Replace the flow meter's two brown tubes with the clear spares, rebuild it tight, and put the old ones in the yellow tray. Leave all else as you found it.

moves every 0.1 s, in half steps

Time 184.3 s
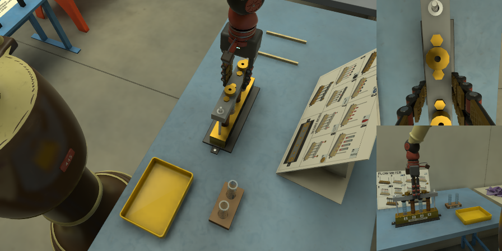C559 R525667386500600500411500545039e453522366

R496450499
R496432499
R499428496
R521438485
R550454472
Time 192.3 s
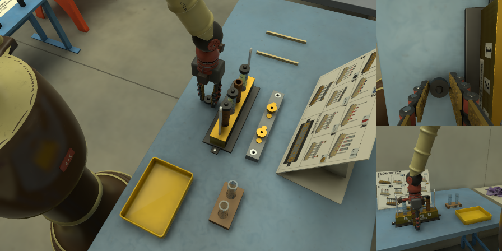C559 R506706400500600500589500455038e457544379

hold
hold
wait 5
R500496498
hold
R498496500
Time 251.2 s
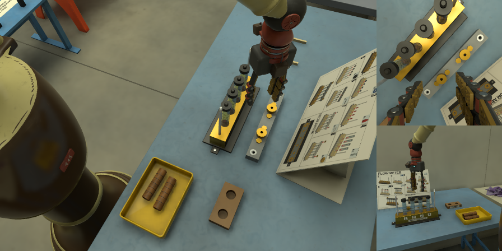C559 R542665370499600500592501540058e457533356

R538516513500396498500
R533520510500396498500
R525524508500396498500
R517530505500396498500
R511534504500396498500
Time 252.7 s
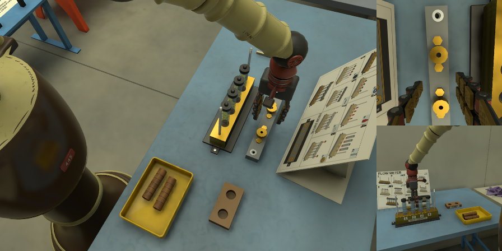C559 R551696373500600500411500545058e469561359

hold
hold
hold
R496512499
R496528499
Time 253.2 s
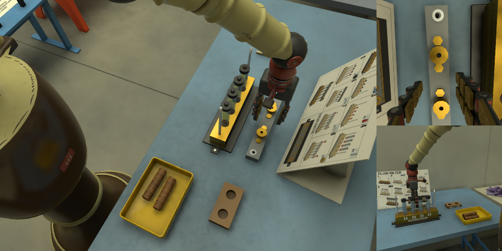C559 R551697373500600500411500545058e469561359

R496540499
R498536500500500498460
R496530497500500498460
R496520497500500498460
R498508498
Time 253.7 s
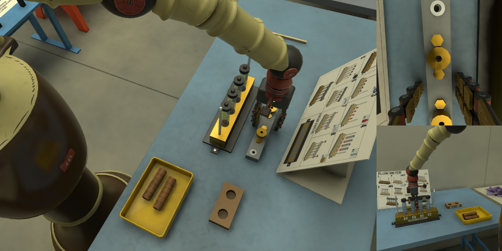C559 R551706373500600500411500545053e470569359

R496502499500500500460
R496496499500500500460
R496496499500500500460
R496496499500500500490
R496496499500500500490e494528497
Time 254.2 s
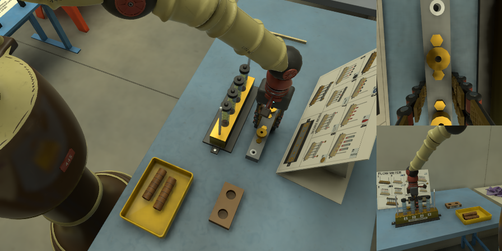C559 R551707373500600500411500545040e470569359

R496496499500500500490
hold
hold
hold
R498470498
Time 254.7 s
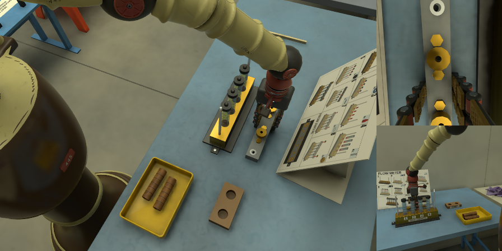C559 R551707373500600500411500545039e470570359

R498440498e494478497
R502400500
R498376500
R498368500
R498370498
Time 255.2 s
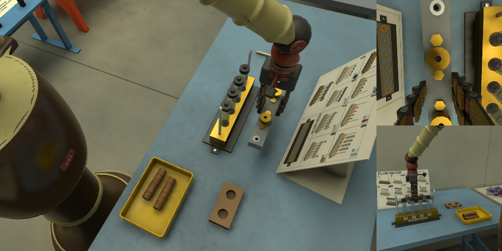C559 R551685373500600500411501545039e465553359

R500374498
R500374500
R489376506
R471382513
R443410526
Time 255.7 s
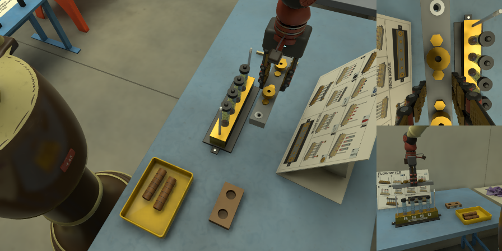C559 R547654375500600500411501545039e457532358

R416442540
R398474547
R404488548
R429508532
R460520517
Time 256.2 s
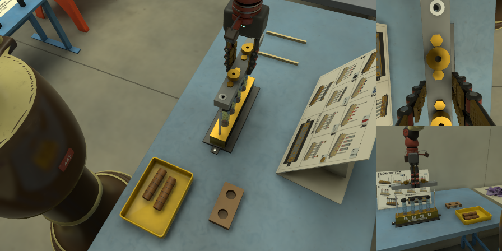C559 R526651385500600499411501545039e444518363

R485518503
R496504499502500500500
hold
hold
hold
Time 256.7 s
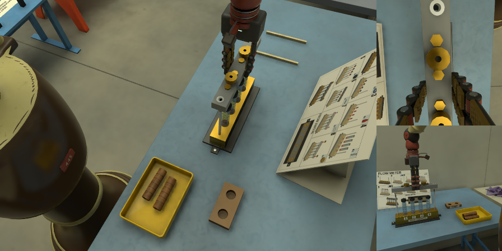C559 R525653386500600500411500545039e444519363

hold
R498492500
hold
hold
hold
hold
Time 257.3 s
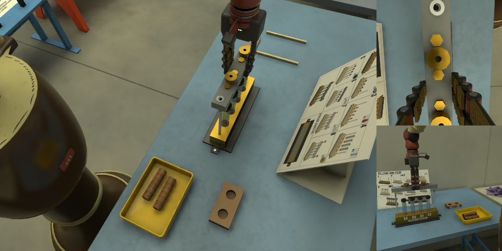C559 R525653386500600500411500545039e444519363

R494500499
R494508497
R496516497
R498516498
R496514499498498498500
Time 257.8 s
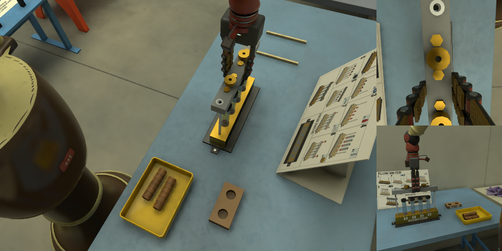C559 R525657386500600500411500545039e445521364

R492514501499500496500
R492512501499500496500
R492512501
R492508499
hold
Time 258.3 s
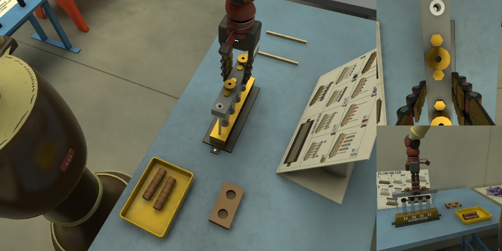C559 R525662386503600499411503545039e445523364

hold
hold
R494496499502500502500
R496498499503500505500
R496506497
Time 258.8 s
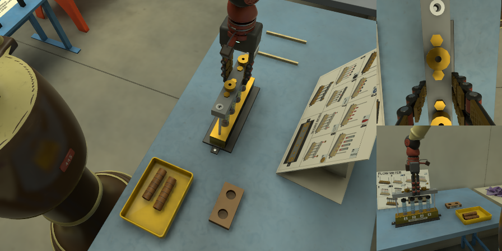C559 R525662386501600500411501545039e446524364

R496514497
R496518499
R496518499
R496510499
hold
